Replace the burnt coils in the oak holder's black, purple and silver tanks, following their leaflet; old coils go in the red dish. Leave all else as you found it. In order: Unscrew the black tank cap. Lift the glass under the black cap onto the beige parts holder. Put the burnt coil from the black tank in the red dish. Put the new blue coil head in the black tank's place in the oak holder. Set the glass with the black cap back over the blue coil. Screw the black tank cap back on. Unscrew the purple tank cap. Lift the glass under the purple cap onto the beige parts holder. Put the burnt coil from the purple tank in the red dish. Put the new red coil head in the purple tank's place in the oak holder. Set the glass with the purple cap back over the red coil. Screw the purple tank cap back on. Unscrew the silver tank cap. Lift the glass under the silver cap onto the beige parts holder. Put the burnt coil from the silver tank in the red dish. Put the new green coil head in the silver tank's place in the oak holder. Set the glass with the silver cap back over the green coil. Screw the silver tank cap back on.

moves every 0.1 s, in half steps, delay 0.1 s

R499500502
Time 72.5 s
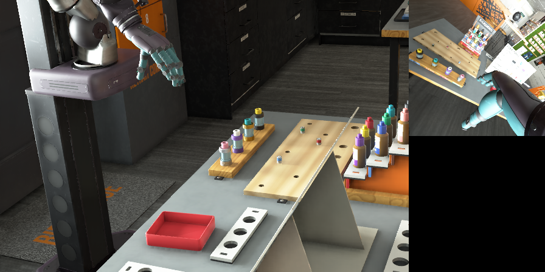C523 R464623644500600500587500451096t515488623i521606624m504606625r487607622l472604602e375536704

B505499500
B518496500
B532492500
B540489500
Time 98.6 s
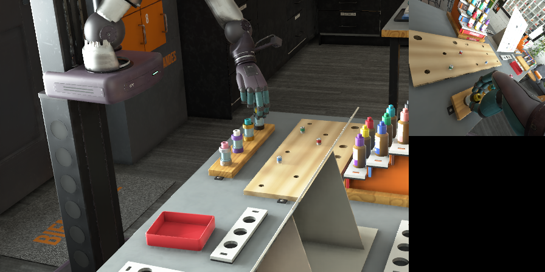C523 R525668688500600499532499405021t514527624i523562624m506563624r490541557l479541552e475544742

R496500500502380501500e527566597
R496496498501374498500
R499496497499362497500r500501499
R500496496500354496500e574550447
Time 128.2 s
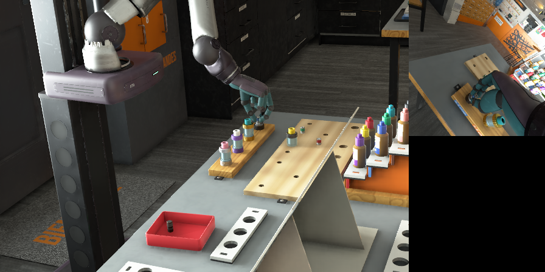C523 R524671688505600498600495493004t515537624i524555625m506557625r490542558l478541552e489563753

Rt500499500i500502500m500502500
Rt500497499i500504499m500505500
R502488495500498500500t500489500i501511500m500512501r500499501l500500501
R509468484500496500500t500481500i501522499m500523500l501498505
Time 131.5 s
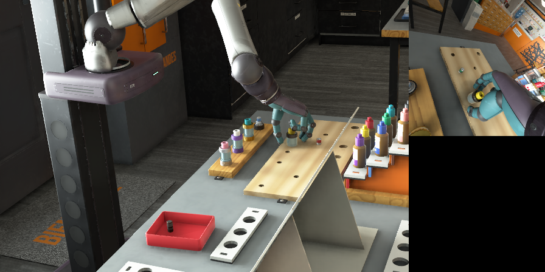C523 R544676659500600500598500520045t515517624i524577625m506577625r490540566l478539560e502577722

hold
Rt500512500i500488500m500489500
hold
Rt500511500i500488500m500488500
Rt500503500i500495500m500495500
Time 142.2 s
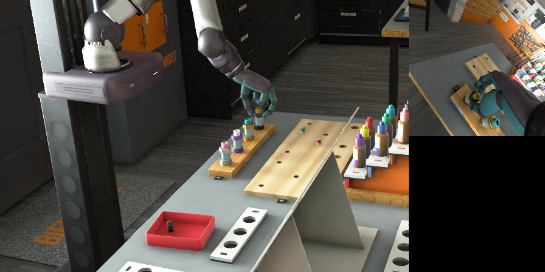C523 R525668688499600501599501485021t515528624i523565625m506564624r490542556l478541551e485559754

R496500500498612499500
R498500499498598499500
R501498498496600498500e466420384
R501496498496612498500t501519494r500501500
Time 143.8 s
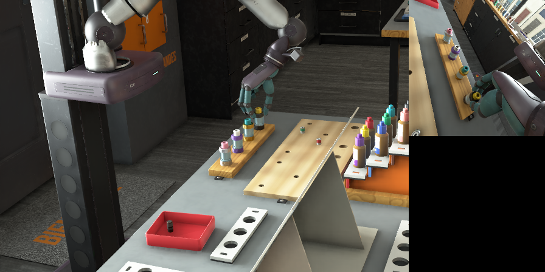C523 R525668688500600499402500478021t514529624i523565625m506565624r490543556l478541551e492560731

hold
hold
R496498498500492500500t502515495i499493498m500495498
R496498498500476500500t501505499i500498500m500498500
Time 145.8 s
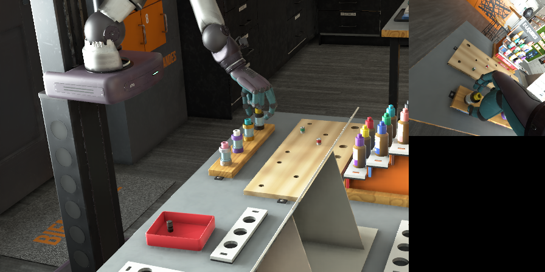C523 R525668688498600500589502455042t515518624i524575625m507575625r490541565l479539559e479552754

R497496497502352496500r500500501
R495496498501350498500
R495498498503350499500e556546409
R495496496503350499500
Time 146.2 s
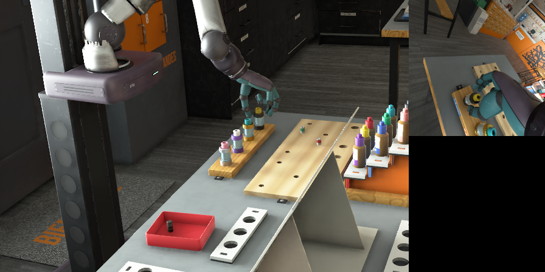C523 R525668688499600499595501532042t515518624i524575625m507575625r490540566l478539560e489557741

R495498496503352499500
R495498496502352501500
R495498498502352501500
R497498497502350501500e533556486
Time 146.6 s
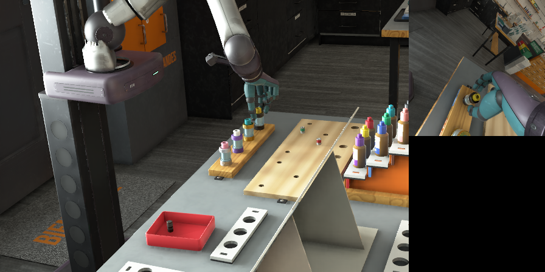C523 R525667688500600499542501591042t515518624i524575625m507575625r490540566l479539560e495565730

R497498497502350501500
R499500497501350503500
R498500499501352503500
R498500499499352502500
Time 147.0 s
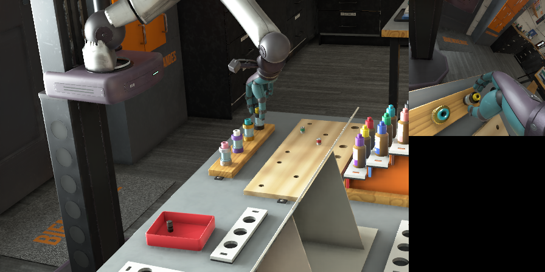C523 R525667688501600500462501593042t515518624i524575625m507575625r490540566l479539560e500572729

R500498500500352500500e499524576
R500498500500352500500
R500498500499352502500e479520616
R500500500499350502500e468540646
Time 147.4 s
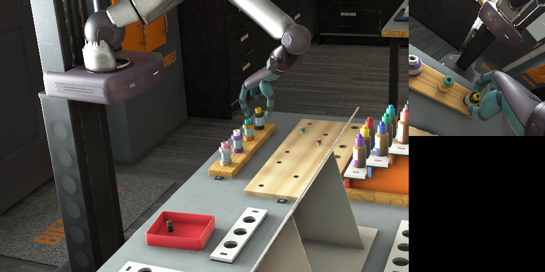C523 R525668688501600500407501537042t515518624i524575625m507575625r490540566l479539560e500576739

R498500499497350501500e455562670
R500498500498350499500e440570675
R500494500498364499500e431552651
R500494500498404499500
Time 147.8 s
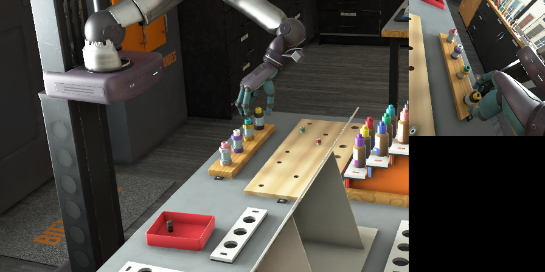C523 R525668689500600501409500458042t515518624i524575625m507575625r490540566l479539560e494582763

hold
R499496497498480499500
hold
R498498499
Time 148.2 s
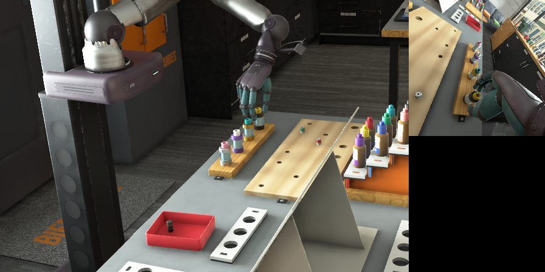C523 R525668689500600501434500425042t515518624i524575625m507575625r490540566l479539560e488586775

Rt500502500i500498500m500498500
R498500499498502499500t500512500i500489500m500488500
R498500499498506499500i500489500
R498500499500508500500t500502500i500499500m500499500
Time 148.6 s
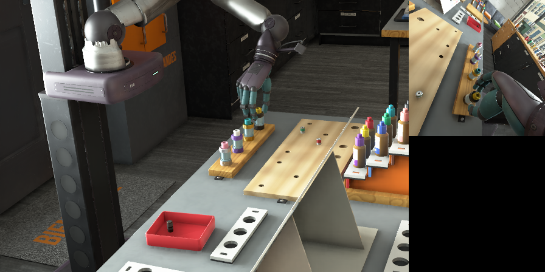C523 R525667688500600500434500425034t515522624i524571625m507571625r490540566l479539560e488586775

R498500499500512500500t500505499i500498499m499498499r500500499l500501499
R498500499500524500500t501513496i499494498m499494497r500500497l501500497
R498500499500544500500t502521493i499489497m499489496l501500497
R496498498501576498500t502519494m500491497r500500497l501501497
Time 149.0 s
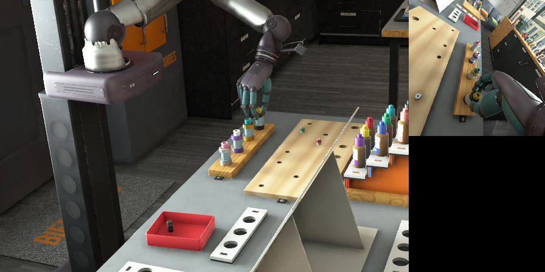C523 R525668689500600500430500429022t515529624i524566625m506566625r490540565l479539558e489587774

R496498498501606498500r500500497l501501497
R496498498501628498500r500500497
R496498498502640501500r500500497l500500498e559522393
R496498498502644501500r500501497l500500498
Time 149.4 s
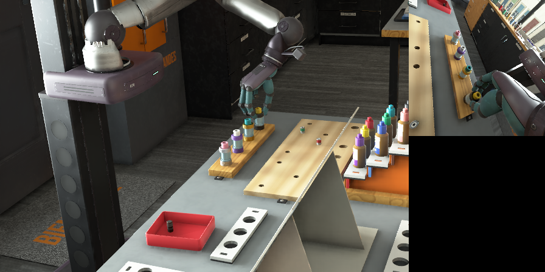C523 R525668688501600499405500470021t515529624i524565625m506565624r490540561l479540555e496590764

R496498498502646501500e536466374
R496498498503646499500t503519494i498491498r500501498l500501498e518426366
R496498500503646499500
R497498501503646499500
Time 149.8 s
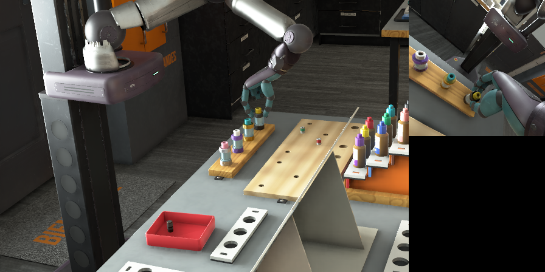C523 R525668688500600499411501546021t514529624i524565625m506565624r490541558l479540552e503587746

R497498501502646501500r499501499l500501499
R497498501503646499500
R497498501503646499500
R497498501501646498500
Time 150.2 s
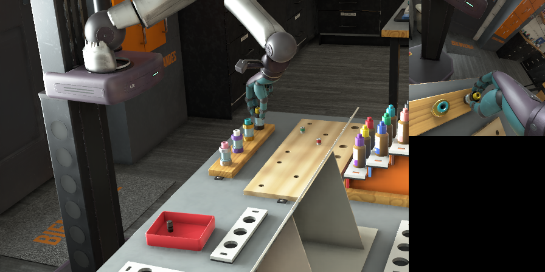C523 R525668688499600499470501595021t514529624i524565625m506565624r490542557l478542551e502579734

R497498501501646498500
R499498502501646498500
R497498501501648498500
R499498502501648498500e459454572
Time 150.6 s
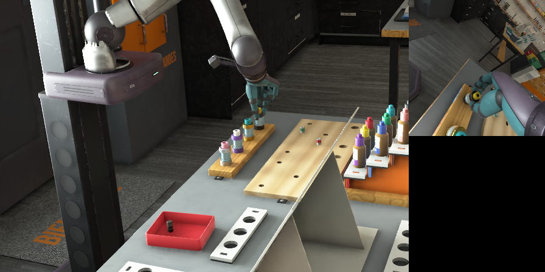C523 R525668688499600500546501589021t515529624i524565625m506564624r490542556l478542551e499571735

R499498502500648500500
R499498502498646499500
R499498502498646499500e436470614
R497498501498646499500
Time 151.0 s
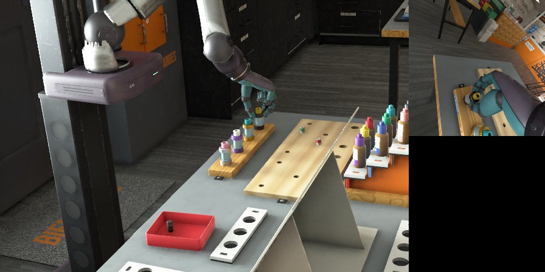C523 R525668688499600500596501529021t515528624i524564625m506563624r490542556l478542551e492564746

R497498501498646499500e423470604
R497496501499628497500
R497498501498604499500
R497498501498582499500t505521494m500494498r500501499
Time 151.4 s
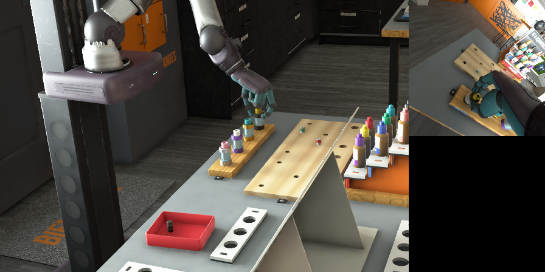C523 R525668688499600501589501454021t514528624i524564625m506564624r490542556l478542551e481559762

R498500499497570501500
R501498498496566498500e466408371
R502496496496580498500e478426363
R501496498496596498500
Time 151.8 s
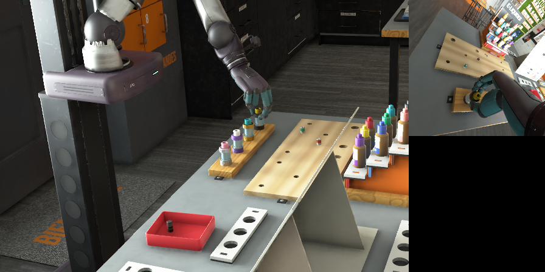C523 R525668688499600501562501421021t515529624i524564625m506564624r490543556l478542551e475547752

R499496497499616502500
R497498501501630503500
R497498501502640501500
R497500503502644501500
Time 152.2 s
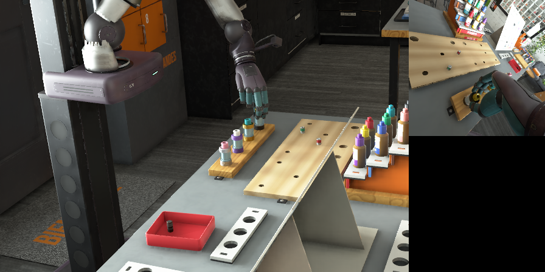C523 R525668688501600499510499401021t514527624i524563625m506563624r490543556l478542551e475543739

R497500503502646501500
R497500503504646502500t506522493i499494498
R497498501504646502500
R497498501504646502500
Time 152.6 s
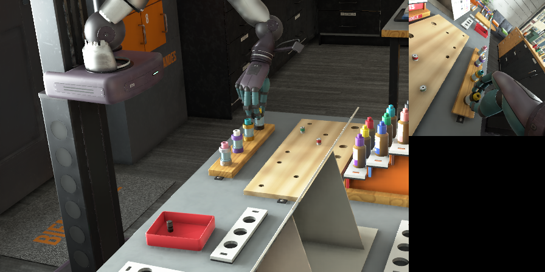C523 R525668688501600499437500423021t514528624i524564625m506564625r490543556l478542551e485551736

R498498499502618501500
R498498499501576503500t505520493i498491497
hold
R498498499502512501500
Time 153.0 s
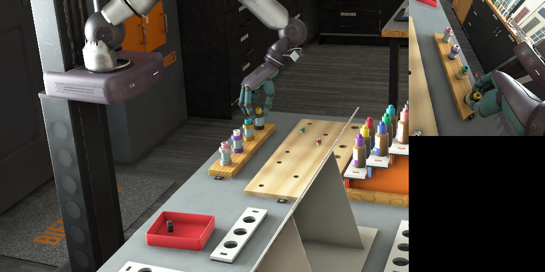C523 R525668688500600499402500479021t515529624i524565625m506565625r490543556l478542551e492559729

hold
R496498498
R496498498500498500500t502513496i499493498m500494498
R496498500500490500500t500504499i500498499m500498499
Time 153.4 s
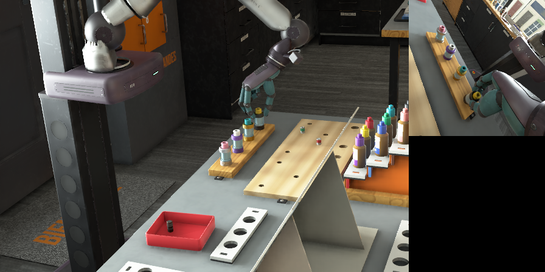C523 R526668688500600500401500484021t516530624i524565625m506565625r490543556l478542551e493560728

R496498500500474500500t500499500i500501500m500501500
R496498500500434500500t500497500i500503500m500504500e479474523
R496498498500396500500t500495500i500505500m500506500r500500501
R496498500500368500500t499490500i500508500m500510500r500499502l500499501
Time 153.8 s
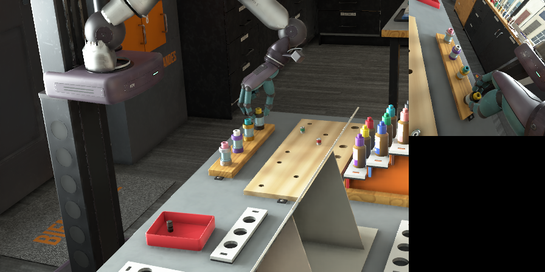C523 R525668688500600500409500458028t516525624i524569625m506569625r490543556l478542551e490557731

R497496501500356500500t499492500m500506500r500498506l501498505
R497496501500352500500t499496500r500499504l500498504
R497496501500350500500l501498504
R497498501499350502500r500498503l500499504
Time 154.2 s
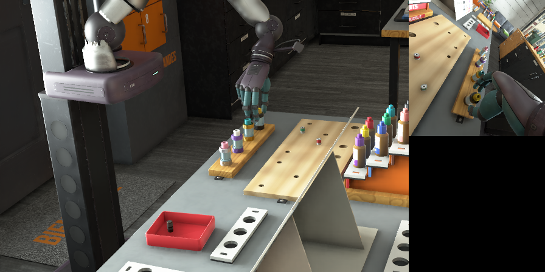C523 R525668688500600500456500410042t515518624i524575625m506575625r490541561l478539555e483550736

R498498505498354499500r500498504e444458523
R497500507500372500500l500501503
R494500508500392500500r500500502
R493502506502408501500r500501501l501500501
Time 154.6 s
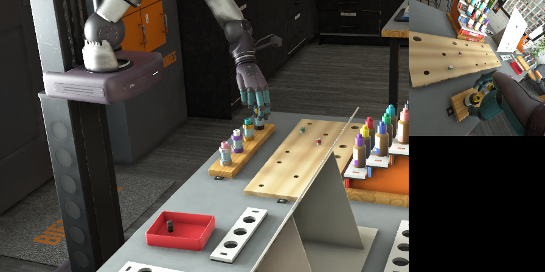C523 R526667688500600500530500405042t515518624i524575625m506575625r490539565l478539559e474543740

R491504505502414501500r500501501e515566629
R492500503502410501500e531586628
R495494502500402500500
R502490501499388497500
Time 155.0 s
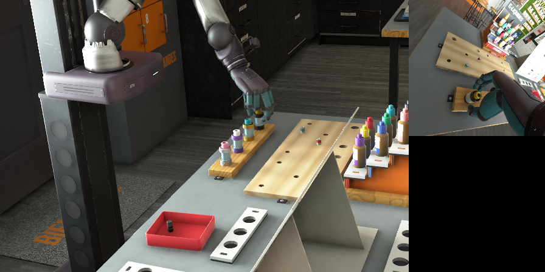C523 R524669688498600501571502430042t515518624i524575625m506575625r490540566l479539560e475549754

R501492498500372496500
R499496497502362496500e573540425
R499498497502354496500
R498498499501352498500e567536394
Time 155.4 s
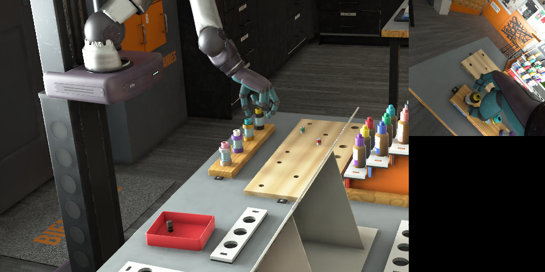C523 R525668688499600499600501491042t515518624i524575625m506575625r490540566l479539560e484558755

R496498498503352499500
R495498498503352499500e553544405
R495498498504352500500
R496498498504350500500
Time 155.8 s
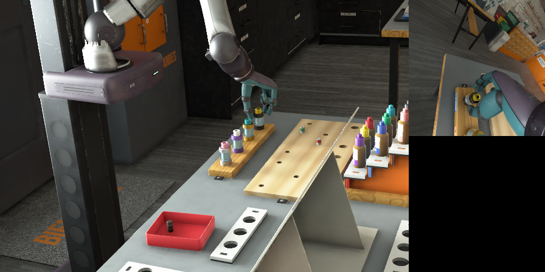C523 R525668688500600498575501566042t515518624i524575625m506575625r490540566l479539560e494564740

R497498497504350502500
R499498497502350501500e530554472
R499498497502352501500
R500500500502352501500
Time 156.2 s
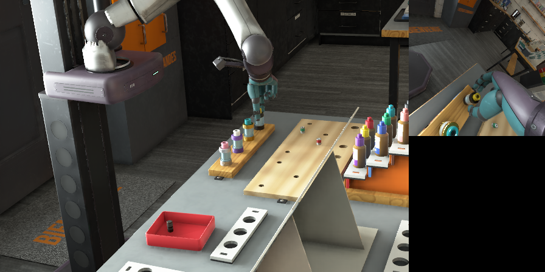C523 R525667688500600499504501600042t515518624i524575625m506575625r490540566l479539560e499571732

R498500499502352501500
R498500499502352501500
R498500499502352501500
R500500500500352500500e491522584
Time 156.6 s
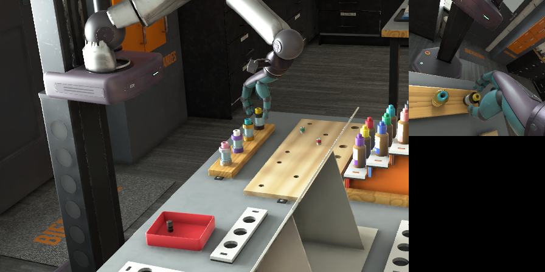C523 R525668688500600500430500572042t515518624i524575625m506575625r490540566l479539560e501577735

R500500500500352500500
R500498500498350499500e469514618
R500498500500350500500e457524636
R500498500497350501500e446550656
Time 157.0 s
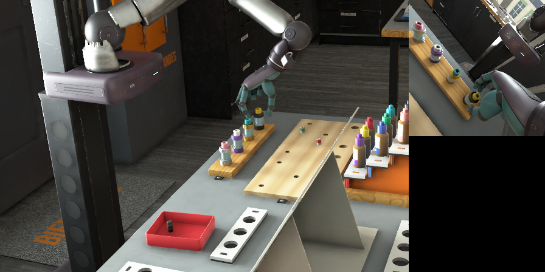C523 R525668689501600501400501499042t515518624i524575625m506575625r490540566l479539560e499580748

R500498500497352501500e431546655
R500496500497378501500e437538623
R499496497498422499500
hold
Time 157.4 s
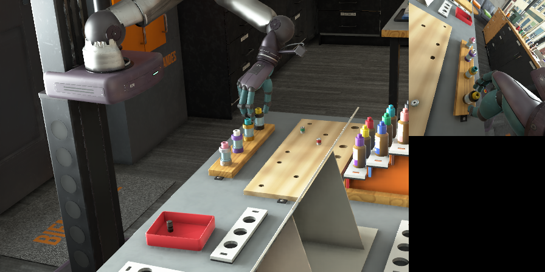C523 R525668689499600501428500431042t515518624i524575625m506575625r490540566l479539560e490585771

hold
R498498499
hold
Rt500507500i500494500m500494500
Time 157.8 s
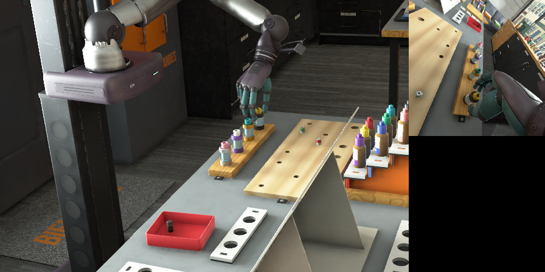C523 R525668688500600500435500424042t515518624i524575625m506575625r490540566l479539560e488586775

R498500499500504500500t500511500i500489500m500489500
R498500499500508500500t500511500i500489500m500489500
R498502499500510500500t500503500i500499500m500499500
R498500499500514500500t501509498i499497499m500498499r500500498l500500498
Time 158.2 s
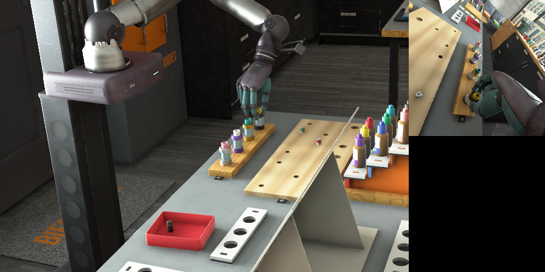C523 R525668689500600500433500426024t515527624i524566626m506565625r490540566l479539560e488587775

R498500499500530500500t502517495i498493498m500494497r500500497
R496500498500556500500t502519494i499491498m500492497r500500497l501500497
R496500498500590500500t502520494i499489497m500490497r500500497
R496500498501618498500r500500497l501501497
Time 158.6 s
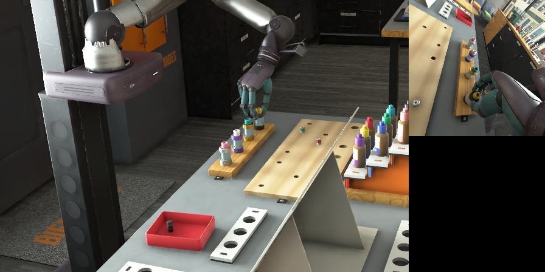C523 R525668689500600500420500440021t514529624i524565625m506565624r490540563l479539557e490588772

R496500498500638500500r500500497
R496500498500646500500t504520494r500500497l500500498
R496500498502648501500r500501497l500500498e545480374
R496500500503650499500e528444368
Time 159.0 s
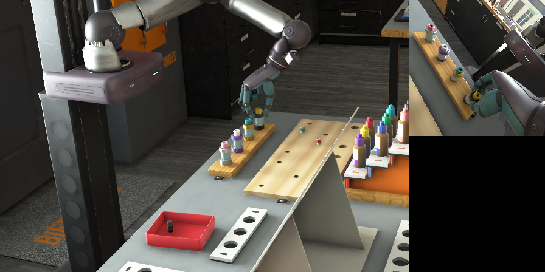C523 R525668688500600499400500508021t514529624i524564625m506564625r490540559l479540554e499591758

R496500500503650499500r500501498l500501498e513424372
R496500500503650499500e498420385
R497498501503650499500e489426407
R497498501503650499500t505521493r499501499l500501499
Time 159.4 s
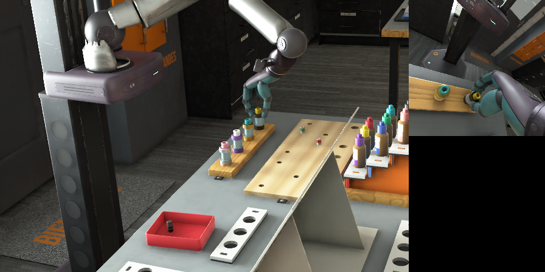C523 R525668688500600499436501577020t513529624i524564625m506564625r490541557l478541552e503582739

R497498501503650499500
R497500501503650499500
R497498501503652499500t505521493r500502499
R497498501501652498500e471452531
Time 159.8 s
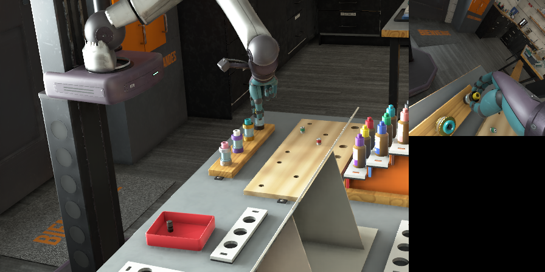C523 R525668688500600499512501599020t514529624i524564625m506564625r490542556l478542551e500573731

R497498501501652498500
R497498503500650500500
R497498503500650500500e453456582
R497498503500650500500
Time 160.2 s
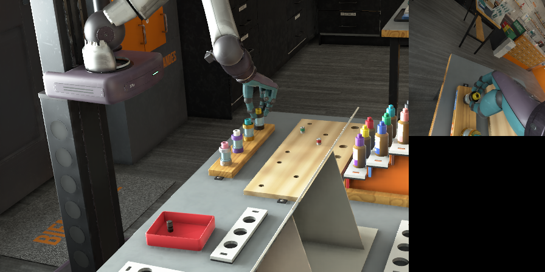C523 R525668688499600500580501559021t515528624i524564625m506563625r490543555l478542551e495565737

R497498503501650498500e438466610
R497498503499650497500
R497498503499646497500e427470601
R497500503498642499500
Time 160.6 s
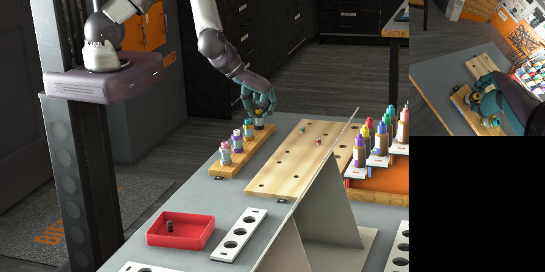C523 R525668688499600500599501483020t514528624i524564625m506563625r490543555l478542551e486559752

R497500503500632500500
R497500501498620499500
R500496500496614498500e464422394
R500496500496622498500
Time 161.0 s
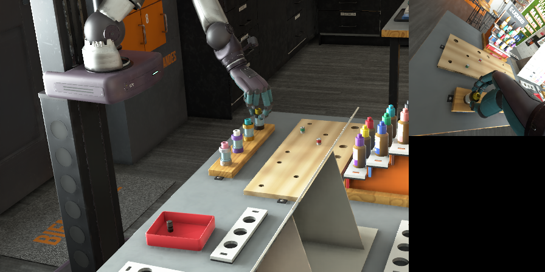C523 R525668688500600501564501423020t514529624i524564625m506564625r490543555l478542551e476549755

R500496500497634501500
R497498501501644503500t506522493i498493498m500494497
R497498503503650503500
R497498503504650502500
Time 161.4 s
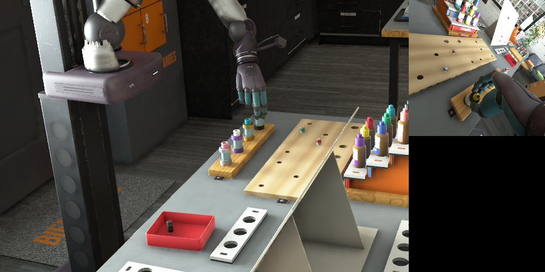C523 R525668688501600499498499400021t512528624i524563625m506563624r490543555l478542551e476545743

R497498503502650501500t509523493e568558465
R497498503502650501500
R495498502502650501500
R495498502502652501500m499491497
